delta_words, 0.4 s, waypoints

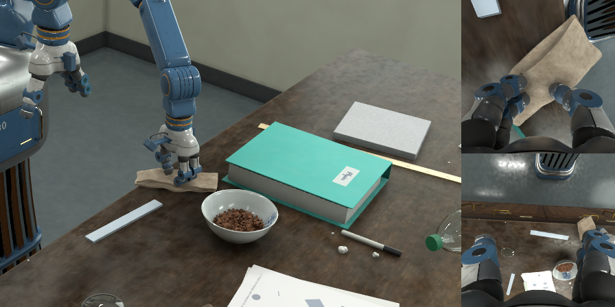R -274 664 1338, 0 100 0, 53 0 85, 115, tips 0 -72 116, 15 70 117, -15 70 117. L -34 905 1501, 2 100 -2, -70 3 71, 26, tips 0 26 116, 15 -23 117, -15 -23 117. Camera 1833, 5 49 87, 100 -10 0

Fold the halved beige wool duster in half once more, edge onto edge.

R right 0 L right 6 down 2 near 1 cw 17 open 2t500501501i500500500m500498500
